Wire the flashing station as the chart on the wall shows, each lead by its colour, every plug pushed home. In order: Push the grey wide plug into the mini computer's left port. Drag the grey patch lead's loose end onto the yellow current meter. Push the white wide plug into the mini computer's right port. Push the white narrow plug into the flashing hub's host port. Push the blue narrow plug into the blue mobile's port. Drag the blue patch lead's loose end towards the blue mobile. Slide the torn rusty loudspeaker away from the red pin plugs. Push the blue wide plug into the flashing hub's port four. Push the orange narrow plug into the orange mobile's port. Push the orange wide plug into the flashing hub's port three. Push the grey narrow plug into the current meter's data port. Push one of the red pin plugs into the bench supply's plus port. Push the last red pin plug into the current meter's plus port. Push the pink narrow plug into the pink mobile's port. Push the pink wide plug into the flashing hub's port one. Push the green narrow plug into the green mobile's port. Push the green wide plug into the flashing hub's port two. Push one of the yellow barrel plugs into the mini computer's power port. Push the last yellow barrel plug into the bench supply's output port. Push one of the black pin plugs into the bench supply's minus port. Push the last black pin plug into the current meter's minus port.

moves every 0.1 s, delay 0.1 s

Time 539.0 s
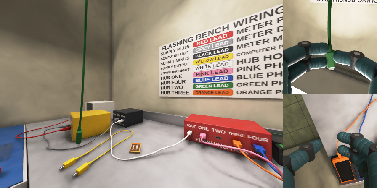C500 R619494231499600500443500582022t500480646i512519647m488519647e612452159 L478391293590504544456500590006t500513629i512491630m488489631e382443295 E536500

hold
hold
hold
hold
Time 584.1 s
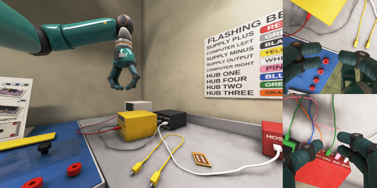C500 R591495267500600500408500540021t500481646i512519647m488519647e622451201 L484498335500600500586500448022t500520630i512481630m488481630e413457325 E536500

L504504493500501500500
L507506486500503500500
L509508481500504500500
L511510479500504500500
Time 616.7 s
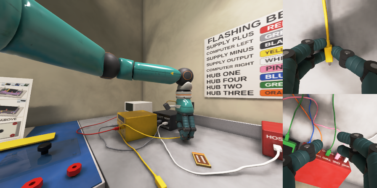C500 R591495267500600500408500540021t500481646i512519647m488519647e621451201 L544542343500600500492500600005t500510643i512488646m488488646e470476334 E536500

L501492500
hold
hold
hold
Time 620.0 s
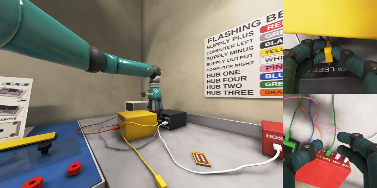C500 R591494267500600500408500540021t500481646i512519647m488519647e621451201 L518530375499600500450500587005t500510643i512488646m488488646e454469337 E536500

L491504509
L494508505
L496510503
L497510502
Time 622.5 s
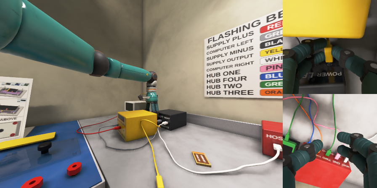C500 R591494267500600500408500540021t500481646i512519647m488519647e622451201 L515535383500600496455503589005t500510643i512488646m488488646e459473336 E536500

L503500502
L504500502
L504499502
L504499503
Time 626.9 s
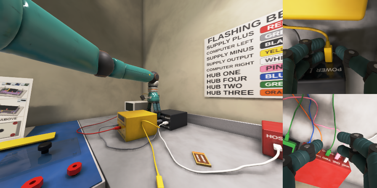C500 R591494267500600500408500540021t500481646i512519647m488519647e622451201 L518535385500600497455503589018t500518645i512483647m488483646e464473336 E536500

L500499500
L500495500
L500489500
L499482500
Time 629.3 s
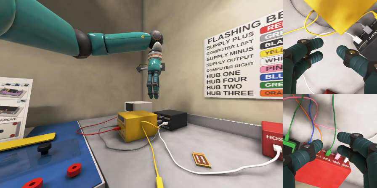C500 R591495267500600500408500540021t500481646i512519647m488519647e621451201 L515502348500600501539499592020t500519646i512482647m488482646e443456334 E536500

L497509477500518500500
L497508477500517500500
L496507477500518500500
L496507477499518500500
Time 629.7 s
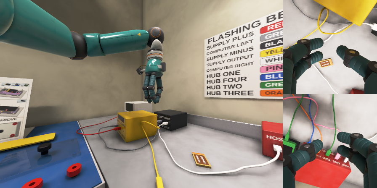C500 R591495267500600500408500540021t500481646i512519647m488519647e621451201 L513506336501600501565499576020t500519646i512482647m488482646e439458334 E536500

L497508477499518500500
L498508477500518500500
L498507477500518500500e500499500
L498507477500518500500
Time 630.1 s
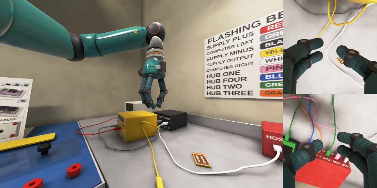C500 R591495267500600500408500540021t500481646i512519647m488519647e621451201 L512509327501600501582499558020t500519646i512482647m488482646e438459334 E536500

L498508477500518501500
L498507477499518500500
L497508476499518500500
L497508476500518500500
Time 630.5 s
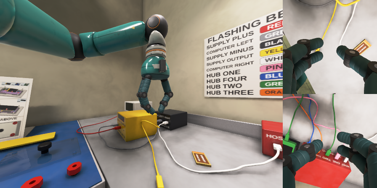C500 R591494267500600500408500540021t500481646i512519647m488519647e622451201 L511512316501600501595499530020t500519646i512482647m488482646e439459334 E536500

L497507477500517500500
L497507477500517500500
L497509478500517500500
L497515482499514500500
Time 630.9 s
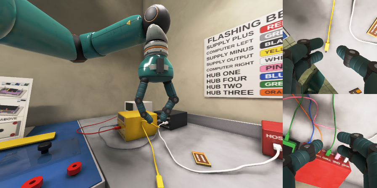C500 R591494267500600500408500540021t500481646i512519647m488519647e622451201 L510515307501600501600499507020t500519646i512482647m488482646e440460335 E536500

L498520487499510500500
L499523489500507500500e505509502
L499524490500506500500e506509501
L500525491500506500500
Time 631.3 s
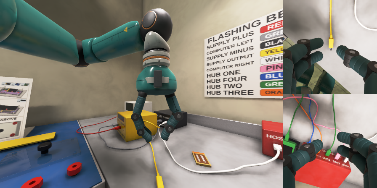C500 R591494267500600500408500540021t500481646i512519647m488519647e622451201 L509524301501600501600499492020t500519646i512482647m488482646e443464336 E536500

L500524492500505500500
L500520493500504500500
L501513495500503500500
L501507497
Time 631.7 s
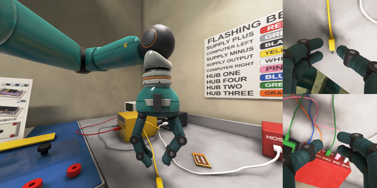C500 R591495267500600500408500540021t500481646i512519647m488519647e621451201 L509535297501600500599500484020t500519646i512482647m488482646e446471336 E536500

hold
hold
hold
L500505500
L501510500500499500500
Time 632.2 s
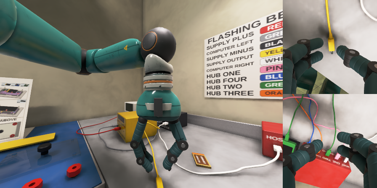C500 R591495267500600500408500540021t500481646i512519647m488519647e621451201 L509536297501600501599499484020t500519646i512482647m488482646e446472337 E536500

L502513499
L502514499500498500500
L501513500
L501510500
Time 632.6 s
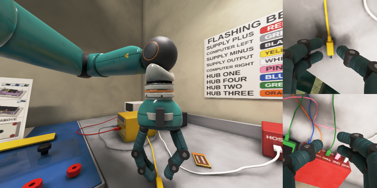C500 R591495267500600500408500540021t500481646i512519647m488519647e621451201 L510541297500600500599500486020t500519646i512482647m488482646e447475337 E536500

L501507500
L500505499
L500503500
L500503500
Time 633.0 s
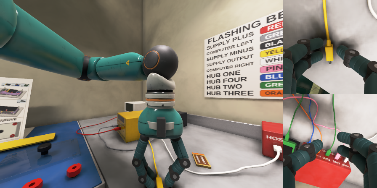C500 R591495267500600500408500540021t500481646i512519647m488519647e621451201 L510544297500600500599500487020t500519646i512482647m488482646e448477337 E536500

hold
hold
Lt500495500i500505500m500505500
hold
Lt500495500
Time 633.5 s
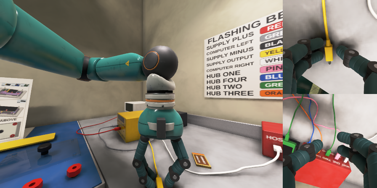C500 R591495267500600500408500540021t500481646i512519647m488519647e621451201 L511545297501600500599499487016t500517646i512484647m488484646e448477337 E536500

Lt500494500i500505500m500505500
Li500505500m500505500
Lt500494500i500505500m500505500
Lt500498499i500501500m500501500
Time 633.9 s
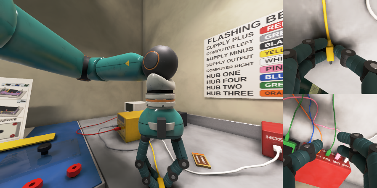C500 R591495267500600500408500540021t500481646i512519647m488519647e621451201 L511544297501600500599499487008t500514646i512489647m488488647e448477337 E536500

Lt500491495i500505497m500505497
Lt500484492i500511495m500511495
Lt500480490i500514494m500514494
Li500514494m500514494
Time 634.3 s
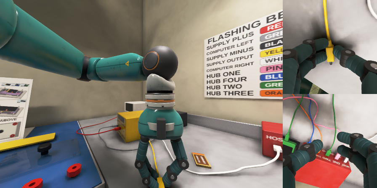C500 R591495267500600500408500540021t500481646i512519647m488519647e621451201 L510545297501600500599499487005t500512645i512490646m488490646e448477337 E536500

L499501500
L499499500
L499495500
L499492500
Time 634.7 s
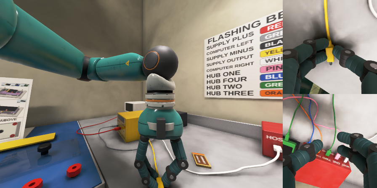C500 R591495267500600500408500540021t500481646i512519647m488519647e621451201 L510544297500600500599500487005t500512645i512490646m488489646e448477337 E536500

L500490500
L500490500
L500492501
hold
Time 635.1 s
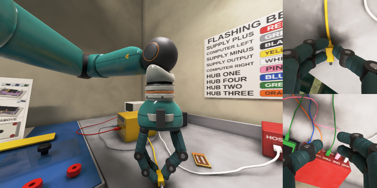C500 R591495267500600500408500540021t500481646i512519647m488519647e621451201 L510540297501600500599500487005t500512645i512490646m488489646e447475337 E536500

hold
hold
hold
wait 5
L499492502499497500500e498491500
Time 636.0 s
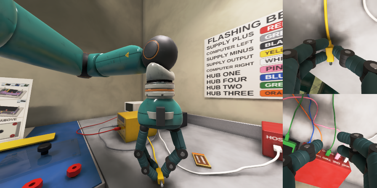C500 R591495267500600500408500540021t500481646i512519647m488519647e621451201 L510540297500600500599500487005t500512645i512490646m488489646e447474337 E536500

L498483505499495500500
L497474509500493500500
L496468513501490500500
L495466514500489500500
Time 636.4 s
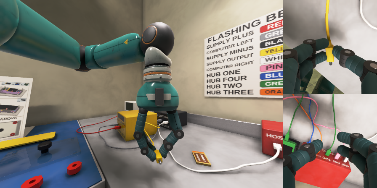C500 R591494267500600500408500540021t500481646i512519647m488519647e622451201 L509528301501600500600499498005t500512645i512490646m488489646e443466336 E536500

L495465514500489500500
L496467515500489501500
L496469516500488501500
L494474519500486500500
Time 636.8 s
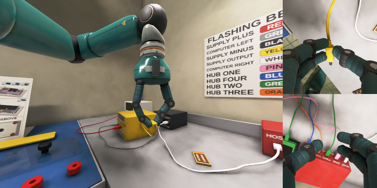C500 R591494267500600500408500540021t500481646i512519647m488519647e622451201 L507513307500600500599500515005t500512645i512490646m488489646e437459334 E536500

L492479522500484500500e483487494
L491482523500483500500
L490482525500482500500
L489483524500482501500
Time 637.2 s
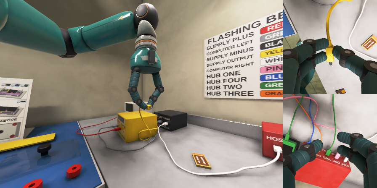C500 R591496267500600500408500540021t500481646i512519647m488519647e621451201 L503506317501600500592499540005t500512645i512490646m488489646e430456331 E536500

L490480524500482500500
L490482524500483500500
L490483525501483500500
L491483525501482500500
